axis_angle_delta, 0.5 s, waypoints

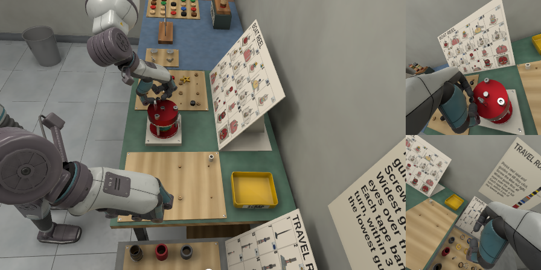R 572 -405 228, 1 0 -100, 100 -1 1, 10, tips 24 37 133, 26 79 135, 9 55 92. L 586 36 106, -1 -2 -100, -86 -51 2, 8, tips 24 -38 133, 27 -78 135, 8 -54 92. Base. Camera 643 -603 728, 11 62 -78, 99 -7 8

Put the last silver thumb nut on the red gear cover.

right position: 0.0 0.0 0.0; rotation: 0.65 -0.69 0.31 0.1; gripper: 1.0; thumb: 0.0 0.0 0.0; index: 0.0 0.0 0.0; middle: 0.0 0.0 0.0
left position: -0.2 -0.2 -0.1; rotation: 0.06 0.01 1.00 21.2; gripper: 0.1; thumb: 0.0 -0.5 0.0; index: 0.0 0.5 0.0; middle: 0.0 0.0 0.0
base: 0.0 0.0 0.0
